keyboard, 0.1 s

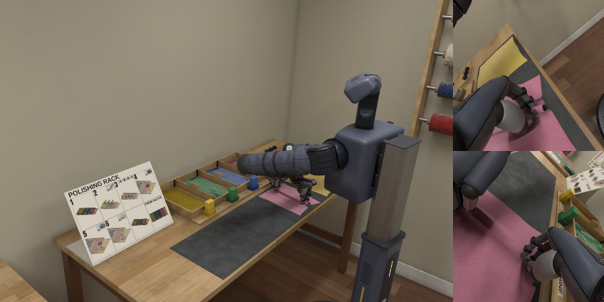R 304 991 1914, -1 100 0, -67 -1 -74, 0, tips 17 47 119, 24 56 125, 5 36 119, -10 43 56, -22 42 51. L 428 990 1793, 1 100 1, -67 1 -74, 0, tips 18 -36 123, 23 -51 124, 7 -46 125, -10 -42 56, -22 -41 51. Base. Camera 1009, 1 38 93, 100 -4 0

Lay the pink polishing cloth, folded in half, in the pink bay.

R> r6 s1 L> r6 w1
